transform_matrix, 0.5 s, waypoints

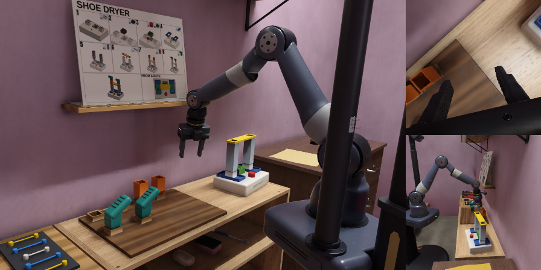R 566 238 902, 25 0 -97, 1 -100 1, 63. Base. Camera -557 691 1227, 89 -40 -20, -40 -92 5
matrix: 0.969 0.009 0.246 0.566 0.011 -1.000 -0.004 0.238 0.246 0.006 -0.969 0.902; gripper: 0.063
base: 0.000 0.000 0.000

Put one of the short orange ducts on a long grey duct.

matrix: 0.862 0.395 0.317 0.550 0.372 -0.919 0.133 0.349 0.344 0.003 -0.939 0.831
